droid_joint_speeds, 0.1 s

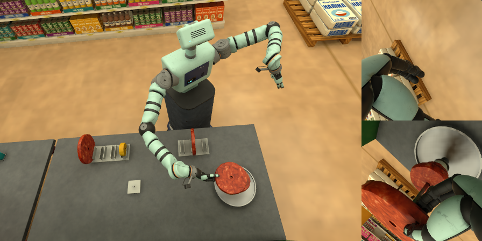R joints 62 63 -43 62 -60 59 -82, 683 -291 1091, 57 78 27, 16 22 -96, 16, tips 13 24 104, 19 52 105, 6 52 105. L joints 106 87 -78 117 125 -123 74, 438 344 1137, -28 53 -80, -93 6 36, 75, tips 13 4 104, 20 -83 106, 5 -83 105. Torso joints 253. Base. Camera 822 -526 2051, -46 23 -86, 55 83 -6

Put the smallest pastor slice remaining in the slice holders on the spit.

[0.12, -0.27, -0.18, 0.31, -0.20, -0.77, 0.75, 0.99, 0.000, 0.000, 0.000, 0.000, 0.000, 0.000, 0.000, 0.000, 0.000, 0.00, 0.00, 0.00, 0.00, 0.00, 0.00, 0.00, 0.07, 0.000, 0.000, 0.000, 0.000, 0.000, 0.000, 0.000, 0.000, 0.000, 0.000, 0.000, 0.000, 0.00]
